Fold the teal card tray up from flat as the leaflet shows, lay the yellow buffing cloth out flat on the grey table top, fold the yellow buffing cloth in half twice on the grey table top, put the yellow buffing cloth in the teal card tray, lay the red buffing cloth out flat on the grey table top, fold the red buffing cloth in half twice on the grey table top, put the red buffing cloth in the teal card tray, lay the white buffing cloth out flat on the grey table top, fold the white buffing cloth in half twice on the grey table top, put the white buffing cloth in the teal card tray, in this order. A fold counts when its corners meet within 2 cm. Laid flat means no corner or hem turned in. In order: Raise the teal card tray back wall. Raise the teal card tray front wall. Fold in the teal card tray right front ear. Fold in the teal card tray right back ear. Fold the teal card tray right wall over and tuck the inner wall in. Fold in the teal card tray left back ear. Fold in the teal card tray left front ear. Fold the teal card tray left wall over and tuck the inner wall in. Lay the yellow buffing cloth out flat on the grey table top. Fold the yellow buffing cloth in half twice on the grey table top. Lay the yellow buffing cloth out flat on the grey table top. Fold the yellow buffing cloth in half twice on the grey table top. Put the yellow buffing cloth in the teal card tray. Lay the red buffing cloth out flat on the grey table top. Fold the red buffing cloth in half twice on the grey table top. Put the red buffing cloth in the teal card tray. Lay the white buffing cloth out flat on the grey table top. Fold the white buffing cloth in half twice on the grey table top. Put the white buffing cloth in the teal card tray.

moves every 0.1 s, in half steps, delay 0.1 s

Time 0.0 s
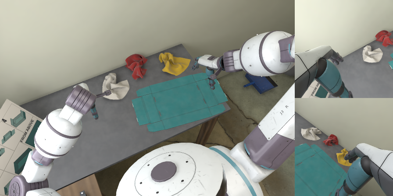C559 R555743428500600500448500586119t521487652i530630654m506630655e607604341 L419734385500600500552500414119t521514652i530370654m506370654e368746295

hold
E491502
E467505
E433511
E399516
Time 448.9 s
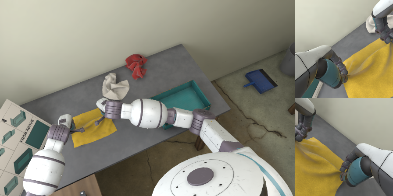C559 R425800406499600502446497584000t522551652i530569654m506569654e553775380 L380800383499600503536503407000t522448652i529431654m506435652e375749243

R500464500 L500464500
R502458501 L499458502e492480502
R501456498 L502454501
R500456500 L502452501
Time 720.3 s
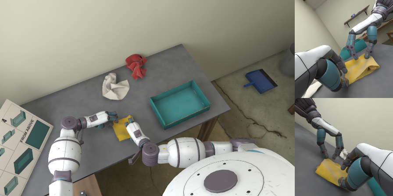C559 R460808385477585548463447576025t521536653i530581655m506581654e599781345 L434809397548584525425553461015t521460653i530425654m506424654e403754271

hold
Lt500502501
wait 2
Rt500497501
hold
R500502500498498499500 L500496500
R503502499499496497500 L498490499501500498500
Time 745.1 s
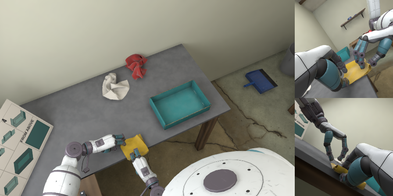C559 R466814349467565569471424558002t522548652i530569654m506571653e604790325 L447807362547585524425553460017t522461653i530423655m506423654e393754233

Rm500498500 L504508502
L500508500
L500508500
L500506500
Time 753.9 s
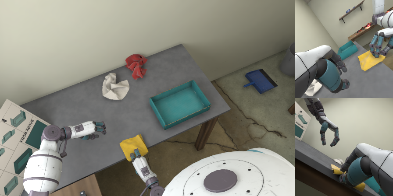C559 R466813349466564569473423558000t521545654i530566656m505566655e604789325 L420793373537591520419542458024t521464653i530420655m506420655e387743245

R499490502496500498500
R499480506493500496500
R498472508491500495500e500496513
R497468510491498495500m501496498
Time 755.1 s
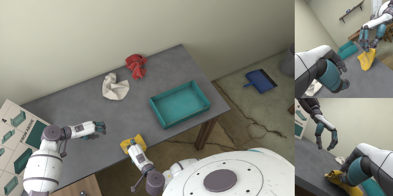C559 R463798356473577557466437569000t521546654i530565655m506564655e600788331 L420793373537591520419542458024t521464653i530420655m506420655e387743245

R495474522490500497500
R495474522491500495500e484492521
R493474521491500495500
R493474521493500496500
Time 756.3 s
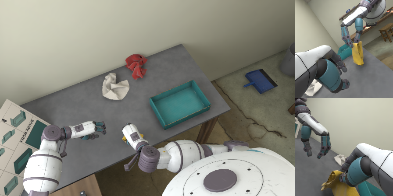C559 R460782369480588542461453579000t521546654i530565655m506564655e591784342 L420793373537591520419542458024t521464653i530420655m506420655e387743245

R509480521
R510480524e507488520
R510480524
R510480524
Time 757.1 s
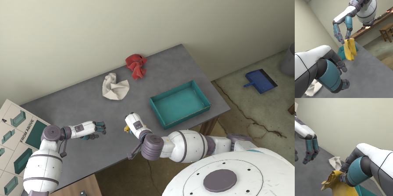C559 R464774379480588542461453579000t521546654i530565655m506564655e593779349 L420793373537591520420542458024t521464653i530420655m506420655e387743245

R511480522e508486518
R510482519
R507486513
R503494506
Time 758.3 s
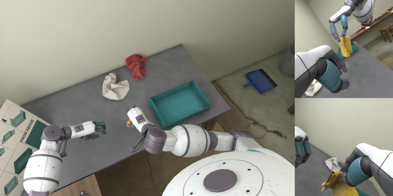C559 R467769384480588542461453579000t521546654i530565655m506564655e596777353 L420793373537591520419542458024t521464653i530420655m506420655e387743245

hold
hold
R507496508496500498500
R514494517492500498500
R521488528490500497500
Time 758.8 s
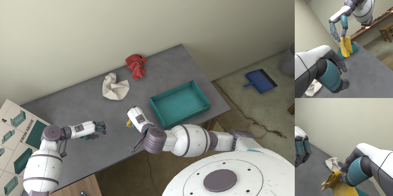C559 R467769384480589542461454580000t521546654i530565655m506564655e596776353 L420793373537591520419542458024t521464653i530420655m506420655e387743245

R528486533488502493500e514478524
R532482538488502493500
R533484536485500494500
R533486536485500494500
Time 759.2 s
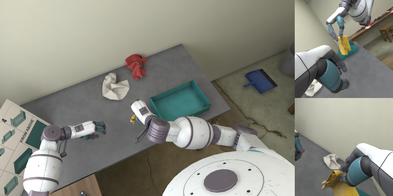C559 R473766391484592534460462583000t521546654i530565655m506564655e599772357 L420793373537591520419542458024t521464653i530420655m506420655e387743245

R533486536486500492500
R533488536488500493500e518476526
R533490536488500493500
R535492537488500493500
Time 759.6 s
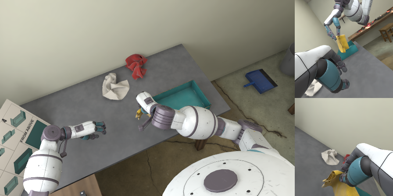C559 R480764397488596525458472587000t521546654i530565655m506564655e603768362 L420793373537591520419542458024t521464653i530420655m506420655e387743245

R536492535485502494500
R538498534486502492500
R538500534488500493500e527476513
R536500533488500493500
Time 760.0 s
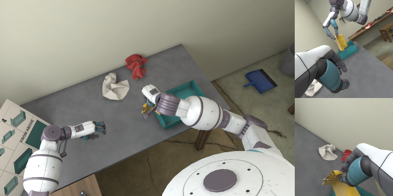C559 R488763405493599515458483589000t521546654i530565655m506564655e607764365 L420793373537591520419542458024t521464653i530420655m506420655e387743245

R538498534488500493500
R536500533487500495500
R535496535487500495500
R536496535486500492500
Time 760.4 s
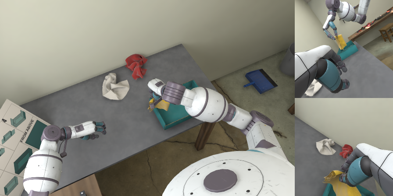C559 R497763412497600505457495590000t521546654i530565655m506564655e614758368 L420793373537591520419542458024t521464653i530420655m506420655e387743245

R536498535486500492500
R537500536488500493500
R538498534488500493500
R538498534488500493500e517476514
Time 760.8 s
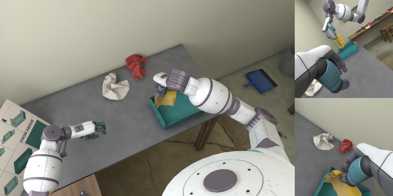C559 R504763418502600496457504590000t521546654i530565655m506564655e616755369 L420793373537591520420542458024t521464653i530420655m506420655e387743245

R538500534488500493500
R536502533488500493500
R536502533489500496500
R536504533489502494500
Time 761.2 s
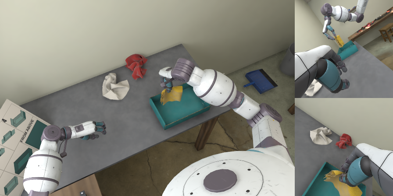C559 R512763425506599487457515589000t521546654i530565655m506564655e619751372 L420793373537591520419542458024t521464653i530420655m506420655e387743245

R537506529489500494500
R537506529489500494500
R540506531489500494500
R542506532489500494500
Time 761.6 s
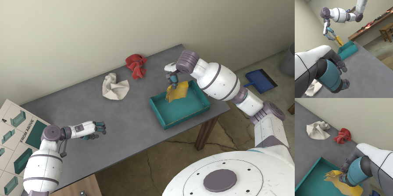C559 R521764432510597478458524587000t521546654i530565655m506564655e622747373 L420793373537591520419542458024t521464653i530420655m506420655e387743245

R541506529489500494500
R541506529489500494500
R541506529489500494500
R540504531489500494500
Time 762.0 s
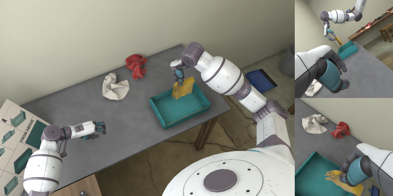C559 R529765437514595471459532585000t521546654i530565655m506564655e624745374 L420793373537591520419542458024t521464653i530420655m506420655e387743245

R538504530491500495500
R531504523493500496500
R523506517495500497500
R511502508496500498500
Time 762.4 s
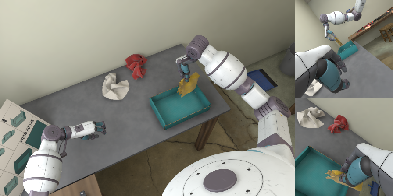C559 R537766442517592465460539583000t521546654i530565655m506564655e625742375 L420793373537591520419542458024t521464653i530420655m506420655e387743245

hold
hold
hold
hold
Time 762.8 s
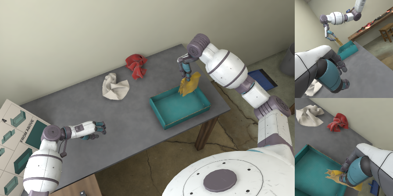C559 R538766443518591463460541582000t521546654i530565655m506564655e625741376 L420793373537591520419542458024t521464653i530420655m506420655e387743245

hold
R498504504502500501500
R494506506505500503500
R491510509509500505500
R490512510511500504500
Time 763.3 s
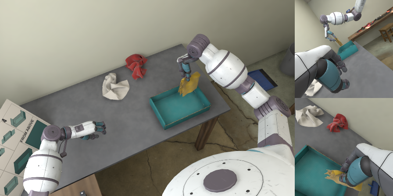C559 R538767444517592465460539583000t521546654i530565655m506564655e625742376 L420793373537591520419542458024t521464653i530420655m506420655e387743245

R491514513513500505500
R491514513514500508500
R491516513512500507500
R492518511512500507500
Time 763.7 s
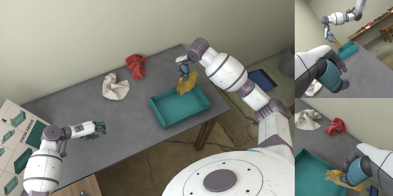C559 R535769447513595473458530586000t521546654i530565655m506564655e626744374 L420793373537591520419542458024t521464653i530420655m506420655e387743245

R494520511511500506500
R496520507511500506500
R496522507510500503500
R498522508510500503500
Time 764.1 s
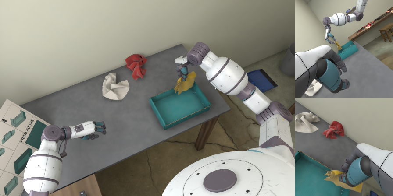C559 R534774450509598480457522588000t521546654i530565655m506564655e628746371 L420793373537591520420542458024t521464653i530420655m506420655e387743245

R496524507509500505500
R497524505509500505500
R497524505507500504500
R498526504505500503500
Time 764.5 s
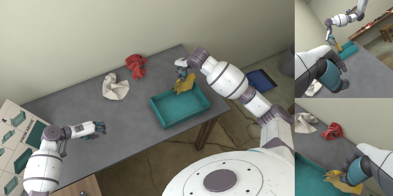C559 R533779452506599487457514589000t521546654i530565655m506564655e630749367 L420793373537591520419542458024t521464653i530420655m506420655e387743245

R498524504504500502500
R499524502504500502500
R501522498505502503500
R504520493505502503500
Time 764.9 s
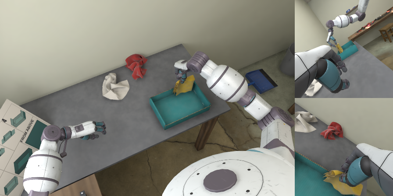C559 R533784452505599489457512589000t521546654i530565655m506564655e630750366 L420793373537591520419542458024t521464653i530420655m506420655e387743245

R507516488505500503500e522500485
R509516484507500504500
R511512481509500505500
R512510477507500504500
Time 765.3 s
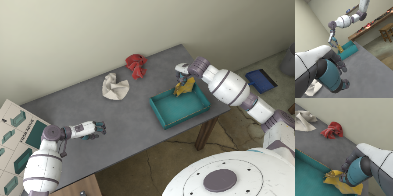C559 R534787451503600494457507590000t521546654i530565655m506564655e634751362 L420793373537591520419542458024t521464653i530420655m506420655e387743245

R512508477507500504500
R512508477509500505500
R511510476509500505500
R511510476510500503500
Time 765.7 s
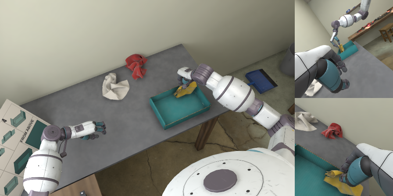C559 R536789446500600500457500590000t521546654i530565655m506564655e641752357 L420793373537591520420542458024t521464653i530420655m506420655e387743245

R511510476509500505500
R511510479509500505500
R509514480509500505500
R508514477509500505500
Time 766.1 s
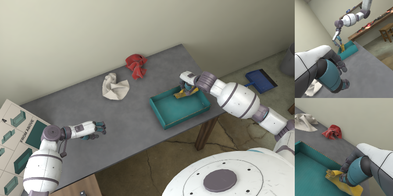C559 R538791441497600507457492590000t521546654i530565655m506564655e647752350 L420793373537591520420542458024t521464653i530420655m506420655e387743245

R510514478509500505500
R511514479510500503500
R510516481508500502500
R509514480505500503500
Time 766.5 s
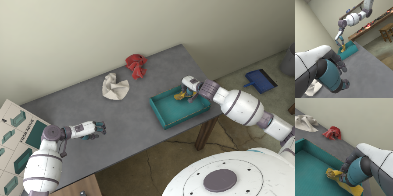C559 R540794437494599513457485589000t521546654i530565655m506564655e652753344 L420793373537591520420542458024t521464653i530420655m506420655e387743245

R508516481504500502500
R510518482504500502500
R509518484
R508518481502500501500
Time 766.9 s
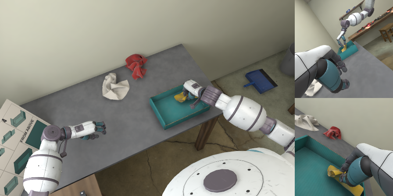C559 R542797433492598517458481589000t521546654i530565655m506564655e655755338 L420793373537591520420542458024t521464653i530420655m506420655e387743245

R508516481502500501500
R508516481502500501500
R507516483e511496488
R506518485498500499500
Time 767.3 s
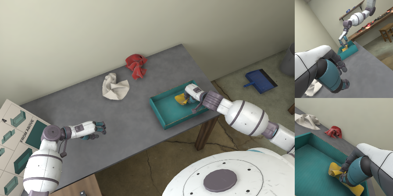C559 R544801429491598518458480588000t521546654i530565655m506564655e657755333 L420793373537591520420542458024t521464653i530420655m506420655e387743245

R506518485496500498500
R506520485496500498500
R504516489496500498500
R504512493
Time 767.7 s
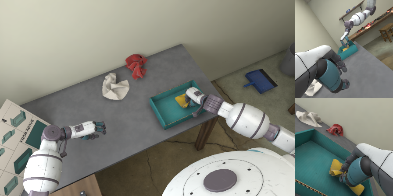C559 R545805426492598517458481589000t521546654i530565655m506564655e658755332 L420793373537591520419542458024t521464653i530420655m506420655e387743245

hold
R501502498
hold
hold
R502498496498498499500t502512496
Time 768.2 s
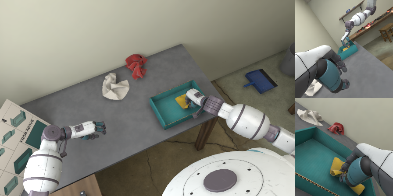C559 R545806425492598516458483589000t521546654i530565655m506564655e659755331 L420793373537591520419542458024t521464653i530420655m506420655e387743245

R503498495t501510497i500493497m500498498
R504498493496500498500t501504499i500501499m500504500
R504498493496500498500i500502499
R506496494496500498500t501499499i500505499m500506500
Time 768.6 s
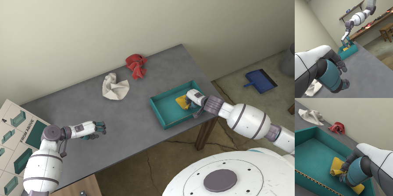C559 R546806424493599514457485589000t521546654i530567655m506566655e659754332 L420793373537591520419542458024t521464653i530420655m506420655e387743245

R504498493t501500500i500502500m500503500
R502494492496500498500t500496500i500505500m500505500
R503492490495500497500t500498500i500503500m500502500
R504488493495500497500t500495500i500505500m500505500
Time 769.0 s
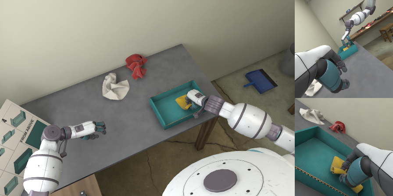C559 R547805422494599512457487589007t521545653i530572655m506572655e660752332 L420793373537591520419542458024t521464653i530420655m506420655e387743245

R504490493493500496500t500498500i500501500m500501500
R504490493493500496500t500496500i500503500m500504500
R504488493495500497500t500499500i500501500m500501500
R502482496494500499500t500495500i500505500m500505500
